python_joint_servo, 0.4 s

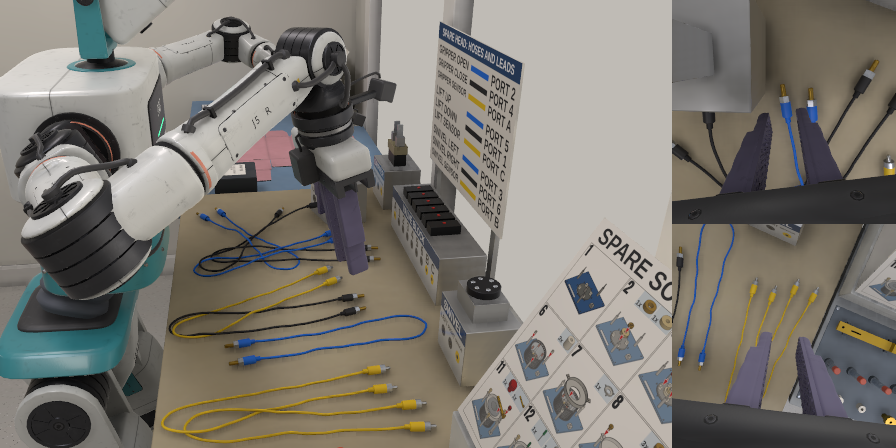R joints 119 75 -91 114 103 -101 27, 405 -349 1102, 19 5 -98, 25 -97 0, 27. L joints 102 47 -112 107 90 -76 86, 460 229 902, 7 4 -100, 45 -89 -1, 27. Torso joints 368. Base. Camera 270 -1067 1497, 14 89 -43, 99 -15 1
right.servo_j([2.071, 1.306, -1.580, 1.992, 1.798, -1.767, 0.469])
right.gripper.move(0.027)
left.servo_j([1.787, 0.819, -1.951, 1.870, 1.568, -1.319, 1.500])
left.gripper.move(0.027)
torso.move(0.368)
base.move(0.000, 0.000, 0.000)

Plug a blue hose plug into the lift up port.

right.servo_j([2.070, 1.306, -1.580, 1.992, 1.799, -1.766, 0.468])
left.servo_j([1.778, 0.817, -1.953, 1.867, 1.559, -1.308, 1.503])
